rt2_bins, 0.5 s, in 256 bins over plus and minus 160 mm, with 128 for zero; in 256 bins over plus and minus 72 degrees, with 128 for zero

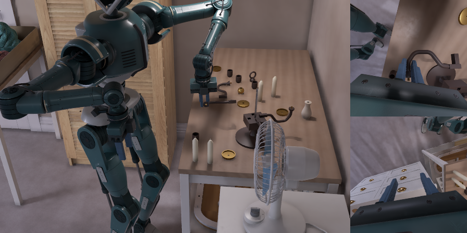R 316 -376 1071, 9 2 -100, -29 96 -1, 60. L 322 190 941, 0 11 -99, 88 47 5, 13. Base. Camera 1048 -1286 1940, -43 72 -54, 87 49 -3

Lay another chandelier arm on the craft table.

0 128 128 128 128 128 128 115 112 141 103 149 147 130 234 128 128 128
